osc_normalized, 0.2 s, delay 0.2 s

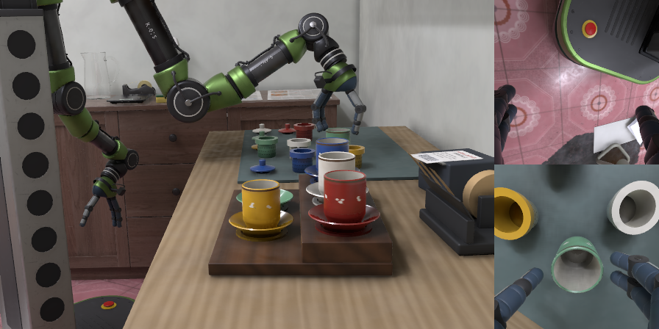R 472 -538 867, -1 0 -100, -17 99 0, 73, tips 0 -46 145, 12 45 147, -12 45 146. L 218 279 484, -28 -11 -95, -93 -23 30, 126, tips 0 75 145, 12 -74 147, -12 -74 147. Base. Camera -596 -1468 1114, 62 75 -23, 76 -65 -3

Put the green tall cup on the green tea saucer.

[0.000, 0.000, -0.002, 0.000, 0.000, 0.000, -0.18, 0.000, 0.000, 0.000, 0.000, 0.000, 0.000, 0.000, 0.000, 0.000, 0.000, 0.000, 0.000, 0.000, 0.000, 0.000, -1.00, 0.000, 0.000, 0.000, 0.000, 0.000, 0.000, 0.000, 0.000, 0.000, 0.000, 0.000, 0.000]
